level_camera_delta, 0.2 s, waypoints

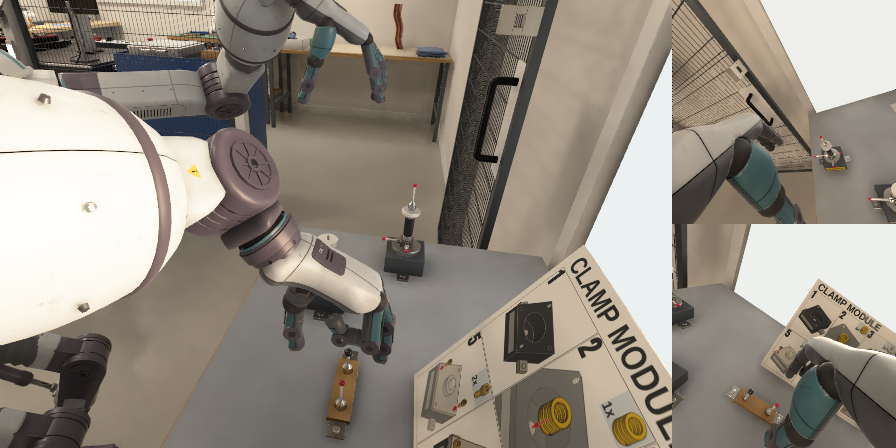R 16 381 337, 0 100 1, 99 0 -15, 58, tips 22 5 153, 21 111 155, 8 54 93. L 16 162 733, 0 100 0, -97 0 -24, 119, tips 21 14 152, 30 -130 154, 6 -130 154. Base. Camera 496, 2 52 86, 100 -3 0

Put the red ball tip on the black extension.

R501508493499503500502t500499500i500501500m500500500 L500500501
